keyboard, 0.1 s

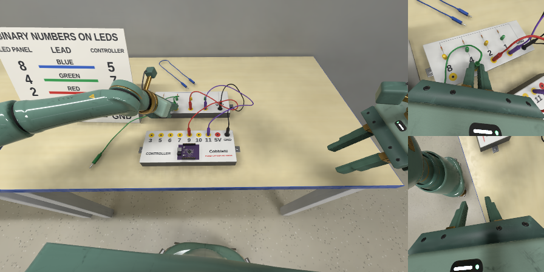R 282 302 150, -35 94 3, 9 0 100, 40. L -113 428 421, 39 71 58, 83 -1 -56, 9. Base. Head 5 56. Camera 485, 0 83 56, 100 0 0

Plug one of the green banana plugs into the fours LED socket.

L> a1 f1 z19
